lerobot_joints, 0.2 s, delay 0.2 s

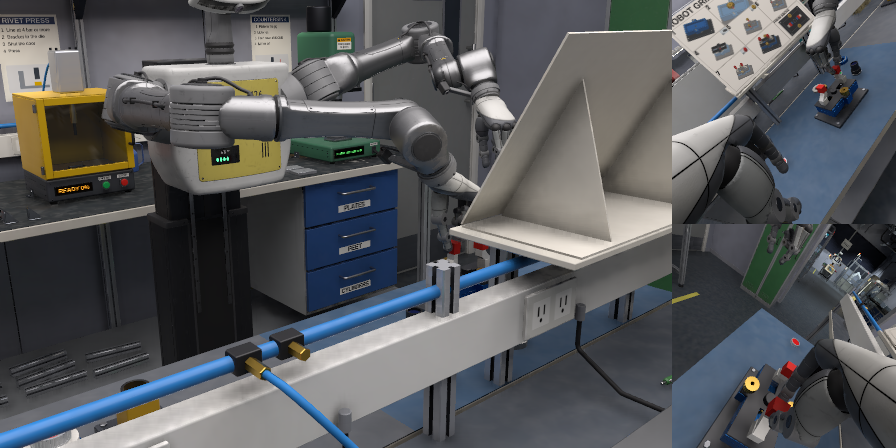R joints 89 28 -77 78 110 -52 -28, 674 110 134, -1 1 -100, 2 100 1, 3, tips 16 36 134, 17 61 136, 7 48 68, -11 47 60. L joints 116 113 -120 136 81 -43 28, 501 418 213, 0 0 -100, -94 34 0, 19, tips 15 -26 134, 17 -75 135, 7 -47 80, -11 -43 71. Torso joints 707. Camera 1452 -762 501, -76 59 -27, 62 79 -2
{"right_j1.pos": 89.0, "right_j2.pos": 27.6, "right_j3.pos": -77.0, "right_j4.pos": 77.8, "right_j5.pos": 109.9, "right_j6.pos": -52.2, "right_j7.pos": -27.7, "right_grip.pos": 3, "right_thumb_x.pos": 16.1, "right_thumb_y.pos": 35.8, "right_thumb_z.pos": 134.0, "right_index_x.pos": 17.4, "right_index_y.pos": 61.4, "right_index_z.pos": 135.5, "right_middle_x.pos": 6.9, "right_middle_y.pos": 48.5, "right_middle_z.pos": 68.0, "right_ring_x.pos": -11.5, "right_ring_y.pos": 46.5, "right_ring_z.pos": 60.4, "left_j1.pos": 115.5, "left_j2.pos": 113.0, "left_j3.pos": -120.5, "left_j4.pos": 135.8, "left_j5.pos": 80.9, "left_j6.pos": -42.6, "left_j7.pos": 28.0, "left_grip.pos": 18, "left_thumb_x.pos": 14.6, "left_thumb_y.pos": -26.3, "left_thumb_z.pos": 134.1, "left_index_x.pos": 16.6, "left_index_y.pos": -75.5, "left_index_z.pos": 135.5, "left_middle_x.pos": 6.6, "left_middle_y.pos": -46.6, "left_middle_z.pos": 79.7, "left_ring_x.pos": -10.9, "left_ring_y.pos": -43.1, "left_ring_z.pos": 70.8, "t1.pos": 707.1}

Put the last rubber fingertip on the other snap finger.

{"right_j1.pos": 88.3, "right_j2.pos": 27.5, "right_j3.pos": -77.2, "right_j4.pos": 77.9, "right_j5.pos": 109.5, "right_j6.pos": -51.8, "right_j7.pos": -27.8, "right_grip.pos": 0, "right_thumb_x.pos": 19.9, "right_thumb_y.pos": 71.1, "right_thumb_z.pos": 117.3, "right_index_x.pos": 24.5, "right_index_y.pos": 26.5, "right_index_z.pos": 116.5, "right_middle_x.pos": 6.9, "right_middle_y.pos": 47.9, "right_middle_z.pos": 68.2, "right_ring_x.pos": -11.5, "right_ring_y.pos": 46.6, "right_ring_z.pos": 60.4, "left_j1.pos": 115.5, "left_j2.pos": 113.0, "left_j3.pos": -120.5, "left_j4.pos": 135.8, "left_j5.pos": 80.9, "left_j6.pos": -42.6, "left_j7.pos": 28.0, "left_grip.pos": 18, "left_thumb_x.pos": 15.1, "left_thumb_y.pos": -26.3, "left_thumb_z.pos": 134.1, "left_index_x.pos": 16.1, "left_index_y.pos": -75.5, "left_index_z.pos": 135.3, "left_middle_x.pos": 6.5, "left_middle_y.pos": -46.7, "left_middle_z.pos": 80.0, "left_ring_x.pos": -10.9, "left_ring_y.pos": -43.1, "left_ring_z.pos": 70.4, "t1.pos": 707.1}
